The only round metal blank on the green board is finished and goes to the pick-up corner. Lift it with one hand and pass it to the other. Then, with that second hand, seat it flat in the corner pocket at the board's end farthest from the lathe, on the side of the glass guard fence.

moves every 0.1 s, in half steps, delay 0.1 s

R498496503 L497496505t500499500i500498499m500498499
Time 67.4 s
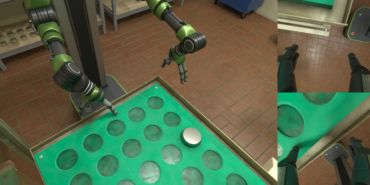C551 R461677365503600497400503501126t500425645i512574646m488574647e401612443 L552677428500600496435502576126t500575645i512426647m488426647e514592483

R499498502 Lt500494500i500495498m500495498
Lt500485503
R500500500 L500498500t500483503
Lt500482502
Lt500485500
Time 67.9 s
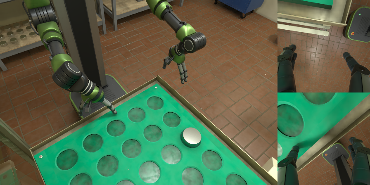C551 R461677365503600497400503501126t500425645i512574646m488574647e401612443 L552677428499600497435502576121t500559648i512421645m488421645e515592483

Lt500487499
Lt500488498
Lt500491498
hold
hold
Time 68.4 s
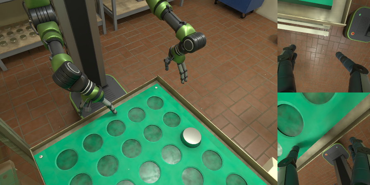C551 R461677365503600497400503501126t500425645i512574646m488574647e401612443 L552677428499600497435502576102t500540646i512421645m488421645e515592483

hold
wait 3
R505482496497494498500 L499490490496496500500
R514464487494488494500 L502480476493490501500
R524436477491480492500 L505464455486480501500
R532418468489474491500 L507452439482474504500
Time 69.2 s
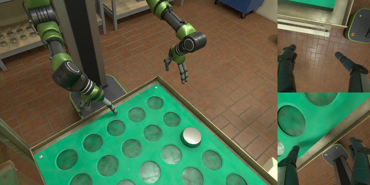C551 R462674364504600496400504498126t500425645i512574646m488574647e401612443 L552676426500600495433504574101t500539646i512421645m488421645e515592482

R539400460485468489500 L506442425477468503500
R544388456485464487500 L506432416476466505500
R545382454483462486500 L505424411475464504500
R545380454483462486500 L503420410474462506500
R545382454483462486500 L500418410474462506500
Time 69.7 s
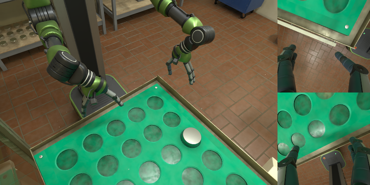C551 R470654355514598487404511475126t500425645i512574646m488574647e405608435 L554663410500598480418512556101t500539646i512421645m488421645e517588479

R545380452482462487500 L500416410474460506500
R545380452482462487500 L498414409475460504500
R545380452483462486500 L498412409475460504500
R545382452483460486500 L497410408475462504500
R545382452483460486500 L496410410475462504500
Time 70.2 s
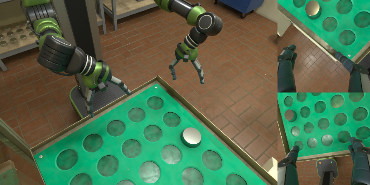C551 R481629345529594481416515447126t500425645i512574646m488574647e411599421 L554646389506593463405517527101t500539646i512421645m488421645e518584476

R545380452483460486500 L496408410475462504500
R545380454483462486500 L496408410475462504500
R545380454483462486500 L494408409474462506500
R545380454482462487500 L494408409474460506500
R547380453482462487500 L494408409475460504500
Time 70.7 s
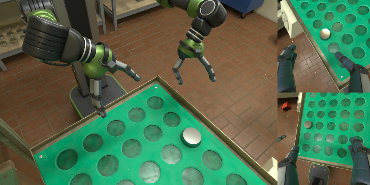C551 R491603334544587480437514424126t500425645i512574646m488574647e418584406 L554627369515585450401516496101t500539646i512421645m488421645e516580471

R546382455482462487500 L493408411475460504500
R542392459485466487500 L496408410475462504500
R536406465486470488500 L495410412475462504500
R526426474489476491500 L496418422477466503500
R519446483491482495500 L495428433480470503500
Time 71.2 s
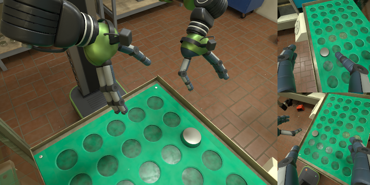C551 R501580324557580483461509408126t500425645i512574646m488574647e425560392 L554607348528577442407509466101t500539646i512421645m488421645e514573463

R508468493 L496444450485476503500
R504482500 L497458464488484500500
L498476483493490501500
hold
L499496502
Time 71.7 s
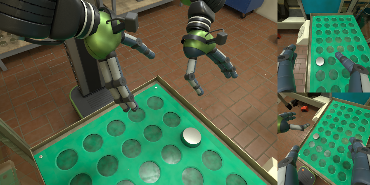C551 R504573321560578485469506405126t500425645i512574646m488574647e427548389 L554596337537571440414503450101t500539646i512421645m488421645e512565458

hold
hold
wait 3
R497498510 L497496510
R498496512
hold
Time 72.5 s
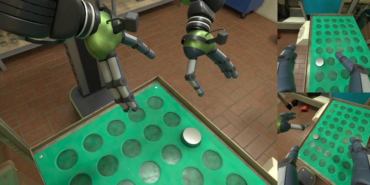C551 R504573321560578485468506405126t500425645i512574646m488574647e427549389 L554596336538571440414503449101t500539646i512421645m488421645e511565458

L499496506
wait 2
R498498503
R498502503 L500502504
R497510505e502500497 L499508506e503502495
R499520506e502512497 L499520506e503514495
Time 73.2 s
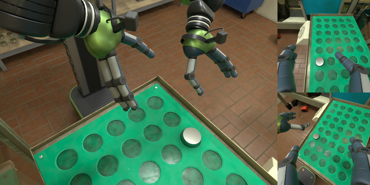C551 R504573321560578485468506405126t500425645i512574646m488574647e427550389 L553596337538571440414503449101t500539646i512421645m488421645e511566458

R499532506e502524497 L499532506e503526495
R500540504e502532497 L500540504e503532495
R500550504e501540498 L501550503e503538495
R500560504e501546498 L500558504e503544495
R499562506e501548498 L500562504e502546497
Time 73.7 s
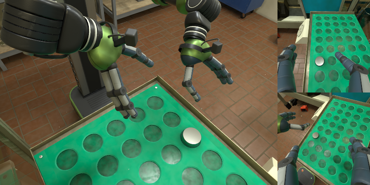C551 R504582321560578485468506405126t500425645i512574646m488574647e427557389 L554604337538571440414503449101t500539646i512421645m488421645e511573458

R499560506e501546498 L497560505e502544497
R499550506e501542498 L497552505e503540495
R499548506e502538497 L497548505e503540495
R499546506e502538497 L500546504e503540495
R499550506e502540497 L500550504e503542495
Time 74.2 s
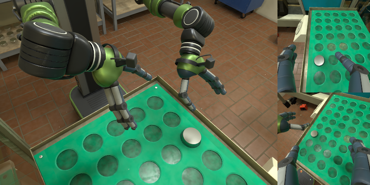C551 R504594321560578485468506405126t500425645i512574646m488574647e426569389 L553617337538571440414502449101t500539646i512421645m488421645e511585458

R500550504e502542497 L500552504e503542495
R500550504e502542497 L500550504e503542495
R500550504e502542497 L500550504e503544495
R499552506e502544497 L500552504e503544495
R499552506e502544497 L500552504e503544495
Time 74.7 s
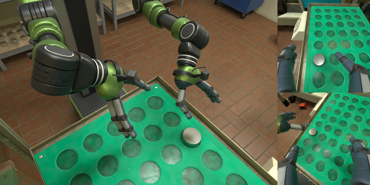C551 R504605321560578485468506405126t500425645i512574646m488574647e427580389 L553628337538571440414503449101t500539646i512421645m488421645e511596458

R499552506e501544498 L500552504e502544497
R500550504e502542497 L498550503e502544497
R498552503e502544497 L497550505e502546497
R498552503e502544497 L497552505e502546497
R498552503e501544498 L500552504e502544497
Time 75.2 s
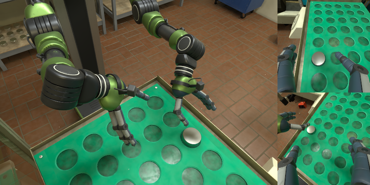C551 R504617321560578485468506405126t500425645i512574646m488574647e427592389 L553640337538571440414502449101t500539646i512421645m488421645e511608458

R499552506e501544498 L500552504e503544495
R499550506e501542498 L500550504e503542495
R499548506e501540498 L500548504e502542497
R500548504e502540497 L500548504e502540497
R500548504e502540497 L500548504e503542495
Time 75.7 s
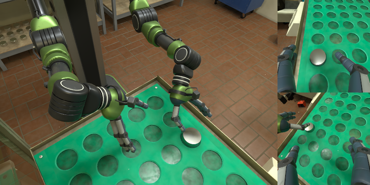C551 R504628321560578485468506405126t500425645i512574646m488574647e426603389 L553651337538571440414503449101t500539646i512421645m488421645e511619458

R500550504e502542497 L498550503e502544497
R500550504e501544498 L498550503e502544497
R500548504e501544498 L498550503e502544497
R500544504e502542497 L500544504e503542495
R500534504e502534497 L500534504e503538495
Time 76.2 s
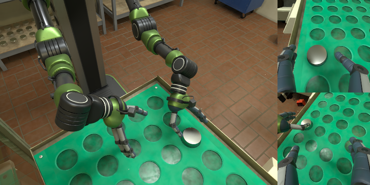C551 R504639321560578485468506405126t500425645i512574646m488574647e427614389 L553662337538571440414503449101t500539646i512421645m488421645e511631458

R499524506e502522497 L500522504e503524495
R497512505e502508497 L500512504e502510497
hold
hold
hold
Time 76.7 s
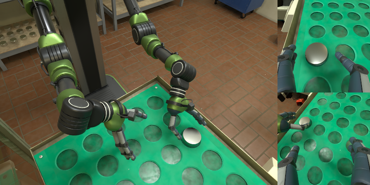C551 R504644321560578485468506405126t500425645i512574646m488574647e427621389 L554666337538571440414503449101t500539646i512421645m488421645e511637458

R500500504
hold
hold
L504514498t500495500i500510502m500510502
L508530493
L509542492t500495499
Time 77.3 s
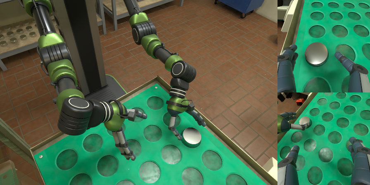C551 R504644322560578485468506405126t500425645i512574646m488574647e427620389 L554668336538571440414502449093t500537646i512427646m488427646e511637458

L508542493t500494499i500505500m500505500
L504530498t500495500i500505500m500505500
L502520501t500495500i500505500m500505500
Lt500495500i500505500m500505500
Lt500495500i500504500m500499500
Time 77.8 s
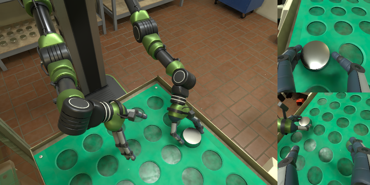C551 R504644321560578485468506405126t500425645i512574646m488574647e427621389 L556675335538571440414503449076t500529645i512436647m488435647e513632456

L497500505t500495500i500499500m500499500
Lt500495500
Lt500499500i500502501m500501501
Lt500490496i500514502m500512502
Rt500494497i500496500m500496500 Lt500479491i500525502m500523503
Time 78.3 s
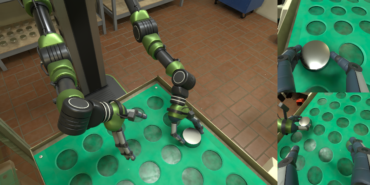C551 R504644321560578485468506405126t500425645i512574646m488574647e427621389 L555676334538571440414503449072t500524646i512436647m488435647e513632456

Ri500483504m500484504 Lt500471486i500533501m500530502
Ri500483504m500483504 Li500531501m500528502
Ri500483503m500484503 Li500531501
Ri500488501m500488501
Ri500490500m500491500
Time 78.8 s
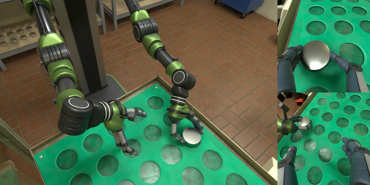C551 R504644321560578485468506405119t500419643i512555650m488555651e427621389 L555676334538571440414503449067t500522644i512438647m488437647e513632456

Ri500492499m500492499
Ri500492499m500493499
Ri500493498m500493498
Ri500493498m500493498
Ri500493498m500493498
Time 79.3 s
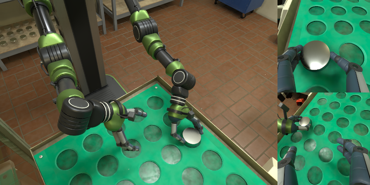C551 R504644321560578485468506405106t500419642i512542649m488542649e427621389 L555676334538571440414503449067t500522644i512438647m488437647e513632456

Rm500495498
hold
Ri500499499
L499494506
L497482505
L496466507500502500500
L485448510500508500500
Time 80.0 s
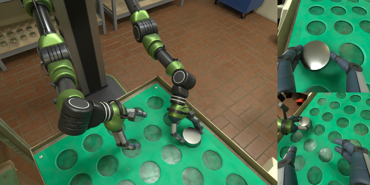C551 R504644321560579485468506405100t500419642i512536646m488536647e427621389 L555675335538571440414503449067t500522644i512438647m488437647e513632456

L473438512501516498500
L454446516501528498500
L443462516502536497500
L437478515502542497500
L435484514502544497500t500473488
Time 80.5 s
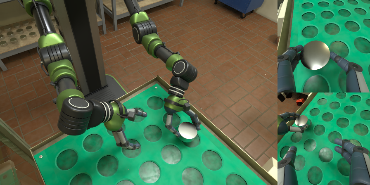C551 R504644321560578485468506405100t500419642i512536646m488536647e427621389 L548665336528571435407504464067t500522644i512438647m488437647e512635457

L434484515502544497500
L434486515504544498500i500525500m500529501
L432484514504544498500i500519500m500532501
R501498507 L434484515504544498500
R513500514502500505500 L434484515501544498500
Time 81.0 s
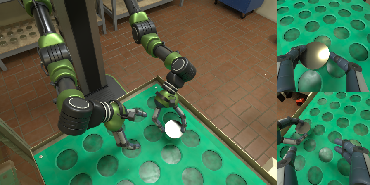C551 R504644321560578485468506405100t500419642i512536646m488536647e427621389 L533663338508572431400507496062t500520644i512447648m488436647e511635456

R527504525503500511500 L437486515501542498500
R544516536504500514500 L442486513503538499500
R552532541503500515500 L450488511504534498500
R549542539 L462488511502526497500
R539544533 L472492509501518498500
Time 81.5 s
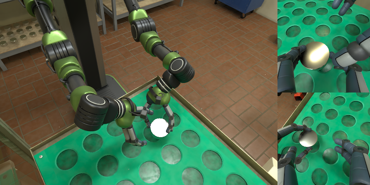C551 R511648326554583487468506405100t500419642i512536646m488536647e431618391 L520661340489573433403508525062t500520644i512446648m488436647e510629453

R526540526501500503500 L483492509501510498500
R520532521
R513520514
hold
L500496504
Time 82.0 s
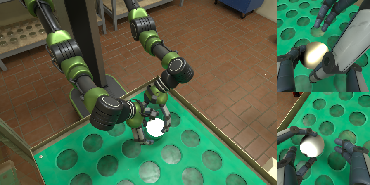C551 R517656330552584487468506405100t500419642i512536646m488536647e435619394 L517661340485574434405508531062t500520644i512446648m488436647e509627452

Lt500475490i500519500
hold
hold
hold
R506510510509500500500t500509503i500496500m500496500
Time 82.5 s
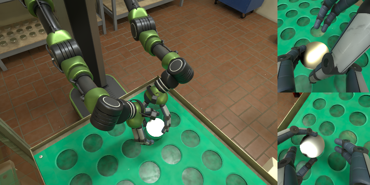C551 R517656330552584487468506405100t500419642i512536646m488536647e435619394 L517661340485574434405508531062t500521644i512446648m488436647e509627452

R508516514515500502500t500511503i500495500m500495500
R506512515513500501500t500510502i500495500m500495500
R499504513t500507501i500495500m500495500e506434490
Rt500500501i500495500m500495500
Ri500495500m500495500
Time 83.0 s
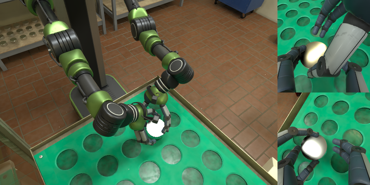C551 R519658331552585494468512406084t500430645i512530647m488530647e437607392 L517661340485574434405508531062t500521644i512446648m488436647e509627452

Rt500499500i500495500m500495500 L499494506498500499500
Ri500495500m500495500 Li500518500m500531501
Ri500495500m500495500
Ri500495500m500495500
Ri500495500m500495500
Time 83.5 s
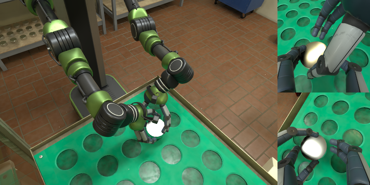C551 R519658331552585494468512406078t500427645i512523646m488523647e437605391 L517661340485573434405509531062t500521644i512446648m488436647e509627452

Ri500495500m500495500
Ri500495500m500495500
Ri500495500m500495500
Ri500495500m500495500
Ri500495500m500495500
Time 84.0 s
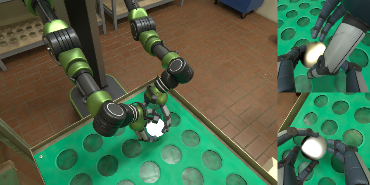C551 R519658331552585494468512406071t500427645i512515647m488515647e437605391 L517661340485574434405509531062t500521644i512446648m488436647e509627452

Ri500495500m500494500
Rt500491497i500513500m500512500
Rt500492498i500513500m500511499 Lt500476490i500517499
Rt500493498i500513500m500510498
Rt500495498i500515500m500514499
